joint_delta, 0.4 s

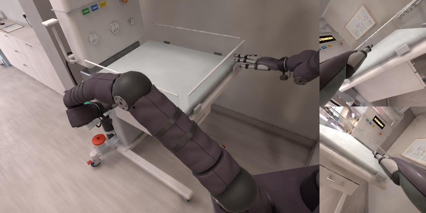R joints -17 24 -22 126 -60 -37 22, 641 -122 990, 36 30 -88, 69 55 47, 36, tips 61 119 83, 27 159 110, 4 179 105, -18 161 111, -41 136 96. L joints 31 28 -23 77 69 72 -115, 557 523 990, 39 -26 -88, -74 48 -47, 31, tips 61 -119 83, 27 -157 113, 4 -172 114, -18 -161 111, -41 -134 100. Torso joints 520. Camera -196 342 1628, 76 1 -65, -10 -99 -13

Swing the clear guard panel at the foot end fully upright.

R499502500499504499497496t500500500i500500501m500491512r500500500 L499500500500500499501499t500500500i501497497m500502503r500500500l499497496
